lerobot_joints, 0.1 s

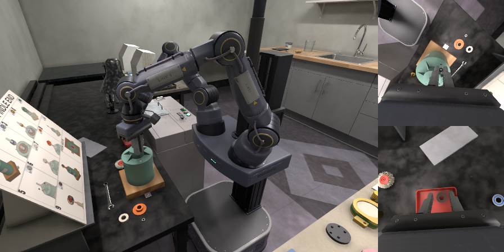R joints 68 36 57 121 -102 30 58, 475 -337 813, 54 0 -84, 0 -100 0, 40. L joints -46 43 -34 79 4 71 137, 500 44 952, -1 0 -100, 87 49 0, 9. Torso joints 440. Base. Camera 609 622 1366, -41 -77 -49, -88 48 0
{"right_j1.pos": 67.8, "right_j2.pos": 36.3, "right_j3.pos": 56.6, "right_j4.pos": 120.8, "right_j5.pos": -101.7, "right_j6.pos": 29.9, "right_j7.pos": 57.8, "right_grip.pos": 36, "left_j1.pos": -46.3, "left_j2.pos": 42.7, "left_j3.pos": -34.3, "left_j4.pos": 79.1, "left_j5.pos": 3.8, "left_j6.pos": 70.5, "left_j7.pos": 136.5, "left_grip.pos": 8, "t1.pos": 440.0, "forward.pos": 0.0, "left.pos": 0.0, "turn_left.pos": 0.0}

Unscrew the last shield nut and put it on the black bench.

{"right_j1.pos": 67.8, "right_j2.pos": 36.3, "right_j3.pos": 56.6, "right_j4.pos": 120.9, "right_j5.pos": -101.7, "right_j6.pos": 29.9, "right_j7.pos": 57.9, "right_grip.pos": 36, "left_j1.pos": -45.4, "left_j2.pos": 42.3, "left_j3.pos": -34.2, "left_j4.pos": 79.6, "left_j5.pos": 3.6, "left_j6.pos": 69.7, "left_j7.pos": 135.2, "left_grip.pos": 0, "t1.pos": 440.0, "forward.pos": 0.1, "left.pos": 0.0, "turn_left.pos": 0.0}
